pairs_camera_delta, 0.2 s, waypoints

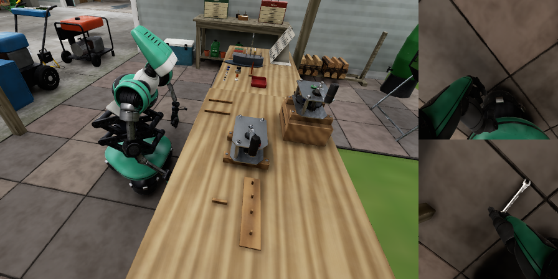R -253 312 1676, 16 -20 97, -2 98 20, 28, tips 55 104 74, 26 141 100, 3 153 102, -17 145 97, -40 123 85. L -334 -116 2010, -19 90 -39, -4 -40 -91, 21, tips 17 -22 107, 17 -72 108, 6 -44 74, -10 -40 66, -22 -39 59. Base. Camera 1447, 5 -78 -62

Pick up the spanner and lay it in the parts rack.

R: position x=+9 y=-31 z=-7 rotation rx=+4.3 ry=+0.5 rz=-0.2 grip=+1 thumb thumb_x=+0 thumb_y=+0 thumb_z=+0 index index_x=+0 index_y=+3 index_z=-3 middle middle_x=+1 middle_y=+0 middle_z=+0 ring ring_x=+0 ring_y=+0 ring_z=+0 little little_x=+0 little_y=+0 little_z=+0 | L: position x=+0 y=+0 z=+0 rotation rx=+0.6 ry=+0.0 rz=+0.1 grip=-1 thumb thumb_x=+0 thumb_y=-1 thumb_z=+0 index index_x=+0 index_y=+1 index_z=+0 middle middle_x=+0 middle_y=+0 middle_z=+0 ring ring_x=+0 ring_y=+0 ring_z=+0 little little_x=+0 little_y=+0 little_z=-1 | base forward=+0 left=+0 turn_left=+0.0
